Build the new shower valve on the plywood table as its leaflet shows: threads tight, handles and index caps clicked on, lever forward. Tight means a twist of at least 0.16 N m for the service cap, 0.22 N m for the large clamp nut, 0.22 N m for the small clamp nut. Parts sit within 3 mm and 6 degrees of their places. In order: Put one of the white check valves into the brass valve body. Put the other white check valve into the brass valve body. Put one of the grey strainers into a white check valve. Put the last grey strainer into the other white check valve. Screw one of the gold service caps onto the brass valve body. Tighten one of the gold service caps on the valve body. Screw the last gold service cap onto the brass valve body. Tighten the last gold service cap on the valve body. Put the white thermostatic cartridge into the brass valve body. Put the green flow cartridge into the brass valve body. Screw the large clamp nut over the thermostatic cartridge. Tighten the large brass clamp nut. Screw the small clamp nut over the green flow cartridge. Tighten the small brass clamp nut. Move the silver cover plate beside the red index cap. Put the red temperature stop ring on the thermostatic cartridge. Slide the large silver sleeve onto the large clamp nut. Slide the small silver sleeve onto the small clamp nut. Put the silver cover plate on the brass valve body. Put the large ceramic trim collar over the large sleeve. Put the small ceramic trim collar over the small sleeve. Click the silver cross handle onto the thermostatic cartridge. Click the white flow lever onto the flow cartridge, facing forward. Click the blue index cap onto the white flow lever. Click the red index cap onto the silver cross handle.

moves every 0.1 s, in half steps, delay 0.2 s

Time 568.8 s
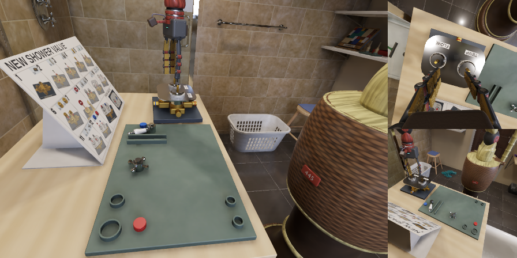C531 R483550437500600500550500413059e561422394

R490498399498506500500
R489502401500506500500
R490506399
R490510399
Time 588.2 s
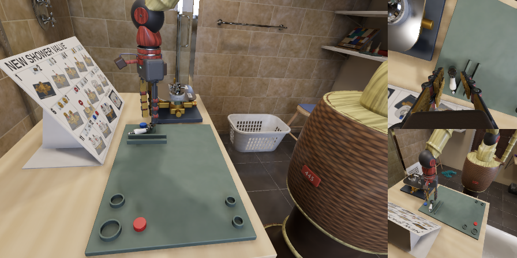C531 R471573393500600500551500414041e547432376

R502496499
hold
hold
hold
R502498499
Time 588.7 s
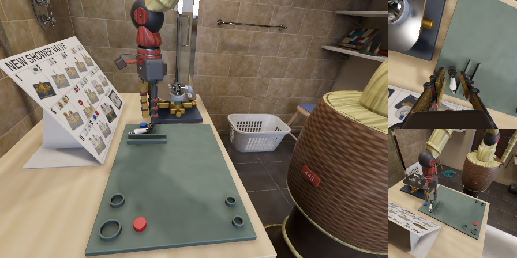C531 R471573393500600500551500414036e547433377

R502504499
R502508499502502500503
R502508499502502500503
R502506499500500500503
R502506499500500502497
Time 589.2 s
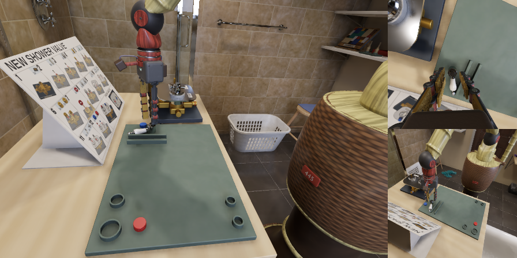C531 R471575393500600501550501413036e547434376

R502508499
R502508499500502500500
R502508499
R502508499500500500505
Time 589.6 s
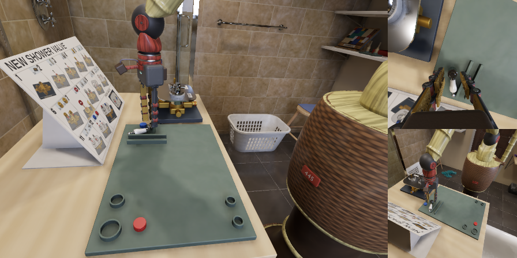C531 R471577393500600500550501413039e546435377

R502508499
R502506499
R502506499
R502504499
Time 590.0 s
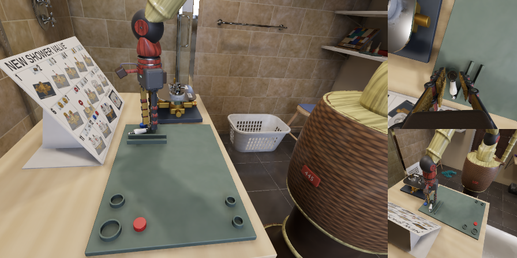C531 R471580393500600500550500413034e545437377

hold
hold
hold
hold
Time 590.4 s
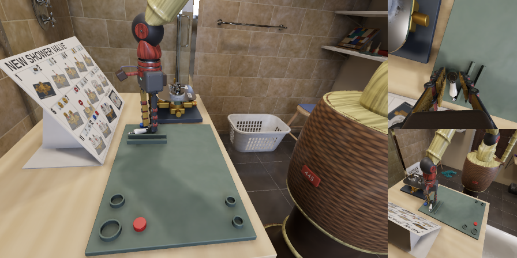C531 R471581393500600500550500413034e544437377

hold
R502496499500500500481
hold
hold
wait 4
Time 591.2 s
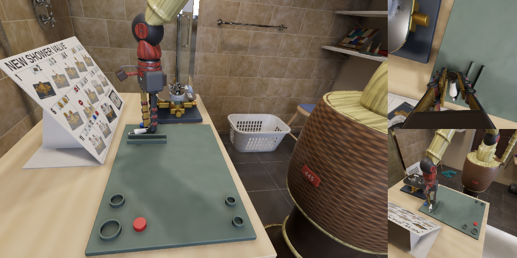C531 R471581393500600500550500413025e544437377

hold
hold
hold
hold
